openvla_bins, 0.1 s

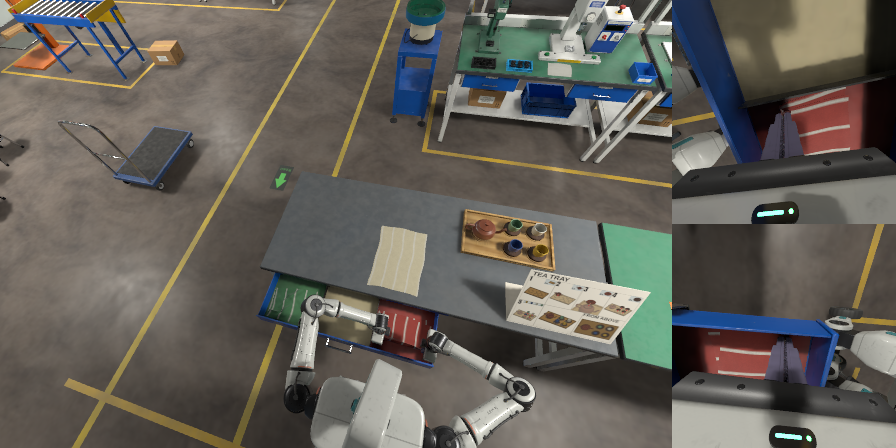R 420 603 1432, 3 50 86, -33 82 -46, 3. L 220 550 1484, 13 52 84, 33 -82 46, 3. Base. Camera 2284, -8 -51 -85

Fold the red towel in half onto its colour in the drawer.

127 130 128 128 128 128 1 127 130 128 128 128 128 5 128 128 128
